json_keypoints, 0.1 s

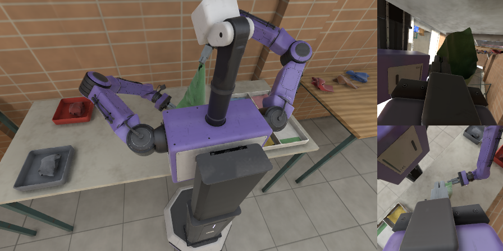R 379 -50 1270, -42 56 -71, 69 71 14, 2. L 382 69 969, -60 -72 -36, 77 -64 0, 6. Base. Camera -306 190 1667, 63 -17 -76, -23 -97 3
{"right": {"points": [430.0, -117.5, 1355.6, 371.4, -58.0, 1268.8, 386.6, -42.5, 1271.9]}, "left": {"points": [453.5, 154.9, 1012.3, 392.2, 60.2, 969.3, 371.8, 77.1, 969.3]}, "base": [0.0, 0.0, 0.000]}

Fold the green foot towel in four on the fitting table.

{"right": {"points": [431.2, -129.3, 1351.5, 378.9, -62.7, 1265.9, 394.5, -50.3, 1268.4]}, "left": {"points": [452.6, 168.1, 1026.5, 399.6, 70.7, 978.6, 377.1, 86.8, 978.7]}, "base": [0.2, 0.0, 0.000]}
